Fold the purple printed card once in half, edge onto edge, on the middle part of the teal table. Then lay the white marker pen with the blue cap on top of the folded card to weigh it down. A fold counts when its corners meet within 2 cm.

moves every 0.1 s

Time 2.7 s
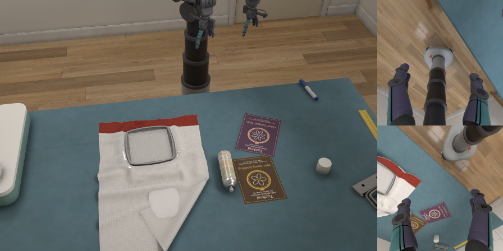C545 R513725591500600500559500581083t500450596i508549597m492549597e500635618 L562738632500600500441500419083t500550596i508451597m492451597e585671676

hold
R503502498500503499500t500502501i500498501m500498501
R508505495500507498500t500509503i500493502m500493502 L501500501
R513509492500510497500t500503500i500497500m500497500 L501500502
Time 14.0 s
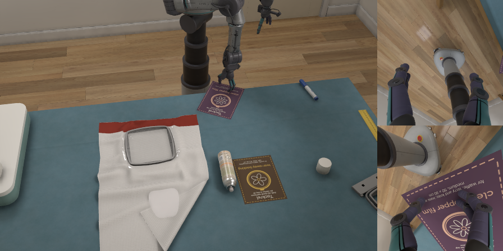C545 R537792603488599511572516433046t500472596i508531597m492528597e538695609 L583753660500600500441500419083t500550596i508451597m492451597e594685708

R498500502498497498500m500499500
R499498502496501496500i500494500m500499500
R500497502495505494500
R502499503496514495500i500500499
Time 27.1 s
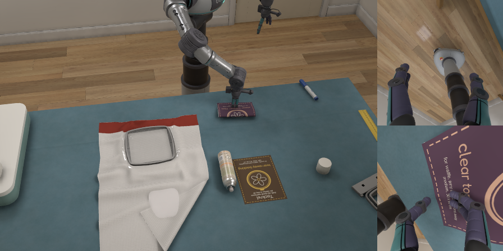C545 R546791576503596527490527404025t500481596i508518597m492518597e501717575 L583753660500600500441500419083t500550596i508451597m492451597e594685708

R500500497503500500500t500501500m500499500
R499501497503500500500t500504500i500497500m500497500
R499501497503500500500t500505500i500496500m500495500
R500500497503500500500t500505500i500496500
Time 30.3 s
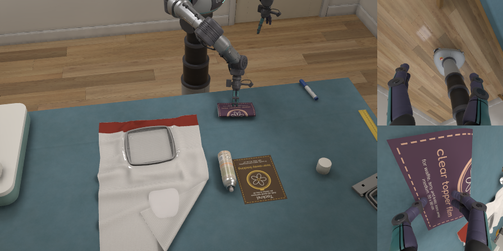C545 R546790572495585448492448415036t500475596i508522596m492522597e516709581 L583753660500600500441500419083t500550596i508451597m492451597e594685708

R500499496503500499500t500494500i500503500m500503500
R500499496503500500500t500491499i500505500m500506500
R500500496504500500500t500493500i500503500m500503500
R499500496504500500500t500491499i500506500m500505500
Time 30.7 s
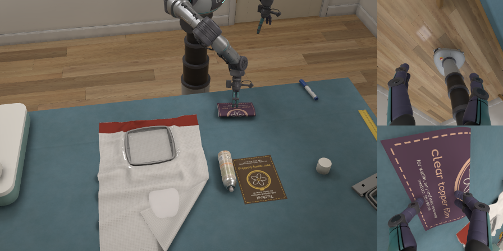C545 R545790570495588453492452412046t500469595i508526596m492527597e514709580 L583753660500600500441500419083t500550596i508451597m492451597e594685708

R499500497504500499500t500494500i500503500m500503500
R500500497504500499500t500491499i500506500m500506500
R500499496504500500500t500494500i500502500m500503500
R499499496503500500500t500491500i500505500m500505500
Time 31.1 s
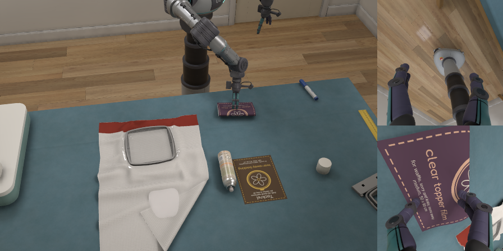C545 R545790569496591458491458410057t500463595i508531597m492531597e512708579 L583753660500600500441500419083t500550596i508451597m492451597e594685708

R499500496504500500500t500496500i500502500m500502500
R499501497506501500500t500495500i500505500m500504500
R499502497509500499500t500493499i500506500m500506500
R500504497514500499500
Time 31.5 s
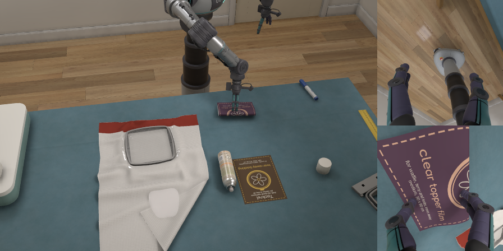C545 R545790567496594467491467406066t500458596i508536597m492535597e510708578 L583753660500600500441500419083t500550596i508451597m492451597e594685708

R500506496519500499500t500496499
R500506496521500498500t500499500
R499506497520500497500t500501500
R499505498516500498500t500504501
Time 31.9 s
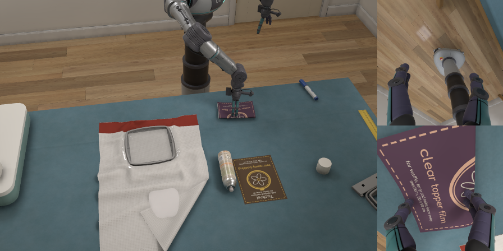C545 R545792566499600492490491401073t500455595i508539597m492539597e505712576 L583753660500600500441500419083t500550596i508451597m492451597e594685708

R500504499511500499500t500505501
R500502500
Ri500497501m500498501
R500496501499499500500
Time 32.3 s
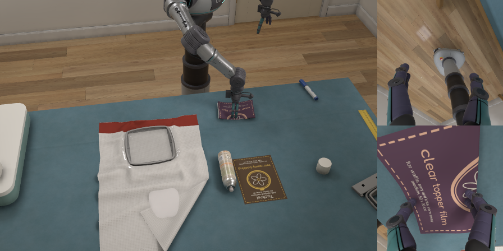C545 R545793566500600504489504401070t500459596i508540596m492541596e504715576 L583753660500600500441500419083t500550596i508451597m492451597e594685708

R500488501497499500500
R500478503493500501500
R499471506490500501500
R500469506489500501500
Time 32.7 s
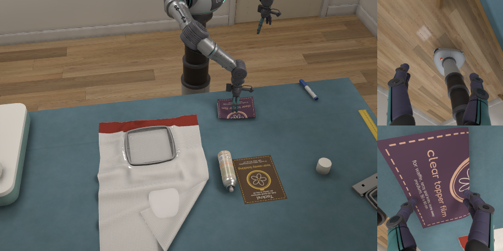C545 R545785567500600495490495401067t500460596i508538597m492539597e502707574 L583753660500600500441500419083t500550596i508451597m492451597e594685708

R500472506490500501500i500501500
R500478505492500501500i500499500
R499485503495500501500
R499492501i500501500
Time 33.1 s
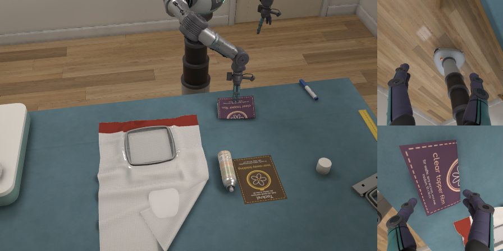C545 R545776569498599484490484402067t500460596i508538597m492539597e502699575 L583753660500600500441500419083t500550596i508451597m492451597e594685708

R500497500499500500500
hold
hold
hold
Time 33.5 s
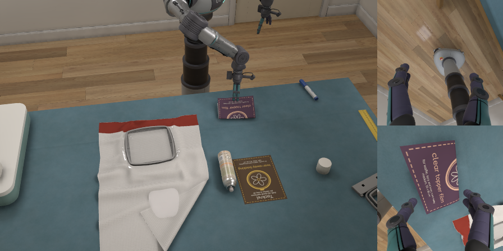C545 R545775569498598482490482402067t500460596i508539597m492539597e502699575 L583753660500600500441500419083t500550596i508451597m492451597e594685708

R507496504500500497500
R515491508499501494500
R524486511499501492500
R530483514498502489500
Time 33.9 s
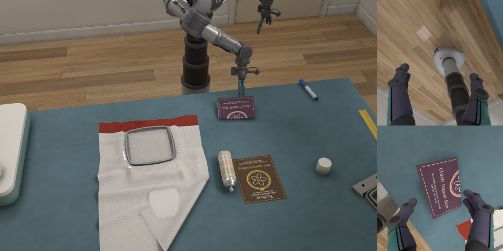C545 R553770572507598481487482402067t500460596i508539597m492539597e504697576 L583753660500600500441500419083t500550596i508451597m492451597e594685708

R536479516498502487500
R539477518498502486500e514495507
R540477519497503485500
R540477519497503485500
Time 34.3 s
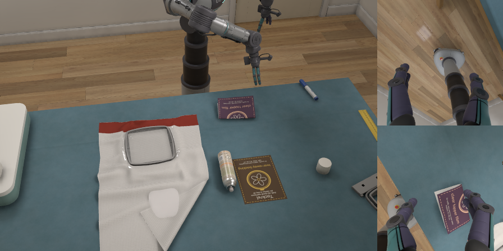C545 R570761580526593476480481404067t500460596i508539597m492539597e510694579 L583753660500600500441500419083t500550596i508451597m492451597e594685708

R541477518497502485500
R541476518498502485500
R540476519498502485500
R540477519497503485500
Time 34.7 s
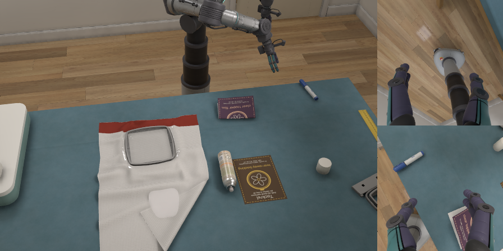C545 R586752586543586472473483405067t500460596i508539597m492539597e519692585 L583753660500600500441500419083t500550596i508451597m492451597e594685708

R541477518497503485500
R541477518497502485500
R540477519497502485500
R540477519497502485500
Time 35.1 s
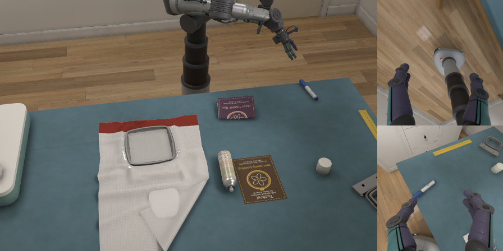C545 R606741595561571466465486407067t500460596i508539597m492539597e528692594 L583753660500600500441500419083t500550596i508451597m492451597e594685708

R540478518498502485500
R540478518498502486500
R536480516497502487500
R530483514498502489500
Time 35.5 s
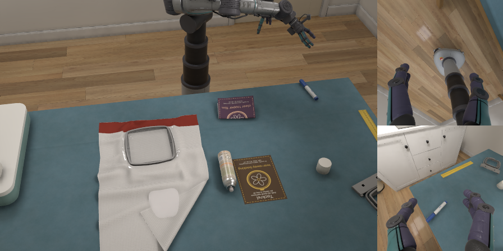C545 R622732602573557462460489409067t500460596i508539597m492539597e537695606 L583753660500600500441500419083t500550596i508451597m492451597e594685708

R523487510499502491500
R516491507499501494500
R509494504499500496500
hold
